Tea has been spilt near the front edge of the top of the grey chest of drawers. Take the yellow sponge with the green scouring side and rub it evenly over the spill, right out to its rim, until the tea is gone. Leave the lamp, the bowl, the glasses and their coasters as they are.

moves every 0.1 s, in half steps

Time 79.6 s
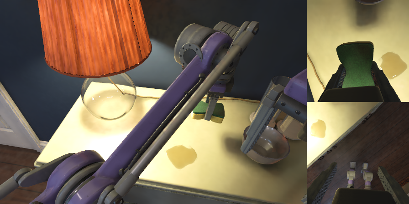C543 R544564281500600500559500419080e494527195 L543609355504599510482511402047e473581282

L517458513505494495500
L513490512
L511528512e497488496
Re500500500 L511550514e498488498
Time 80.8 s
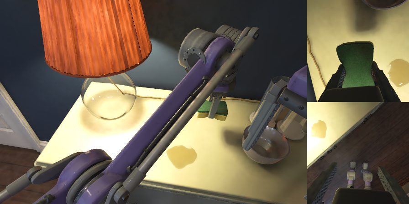C543 R544563282501600500559500419080e494519193 L547612359506599513484513402047e476583284

Re506564519 L497518496e495498495
Re506556519 Le466330462
Re506564519 Le495500495
Re506556519 Le466332462
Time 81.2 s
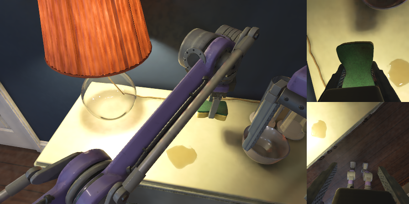C543 R544564282500600500559500419080e494519193 L547615359505599512484513402047e476583284

Re506564519 Le495500495
Re506556519 Le466332462
Re506564519 Le495500495
Re506556519 Le466332462
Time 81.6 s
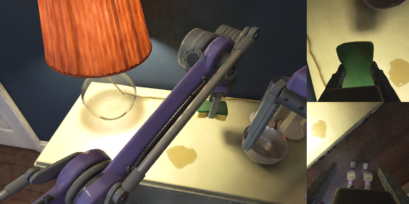C543 R544563282501600500559500419080e494519193 L547612359506599513484514402047e476583284

Re506564519 Le495500495
Re506556519 L500486500e466332462
Re506564519 Le495500495
Re506556519 Le466334462
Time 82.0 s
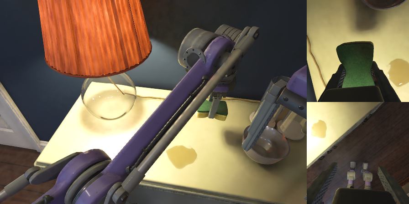C543 R544564282500600500559500419080e494519193 L547614359505599512484513402047e476583284

Re506564519 Le495502495
Re506556519 Le466334462
Re506564519 Le495502495
Re506556519 Le466334462
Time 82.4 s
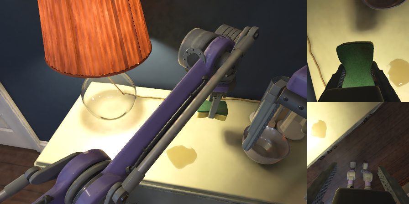C543 R544564282500600500559500419080e494519193 L547614359505599512484513402047e476583284

Re506564519 Le495502495
Re506556519 Le466334462
Re506564519 Le495502495
Re506556519 Le466334462
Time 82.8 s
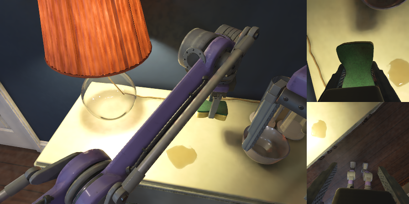C543 R544564282500600500559500419080e494519193 L547614359505599512484513402047e476583284

Re506564519 Le495502495
Re506556519 Le466334462
Re506564519 Le495502495
hold
